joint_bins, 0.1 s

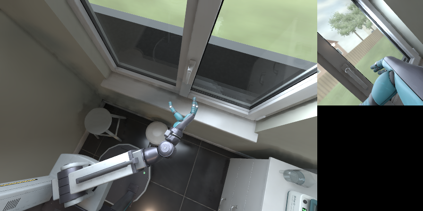R joints 50 103 24 77 -46 14, 594 -363 1305, 85 52 -5, 53 -85 6, 93, tips 15 -10 122, 22 103 119, 4 105 123, -13 106 120, -28 101 99. Torso joints 680. Camera 341 -381 1965, 28 17 -95, 38 -93 -5

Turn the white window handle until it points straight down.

done
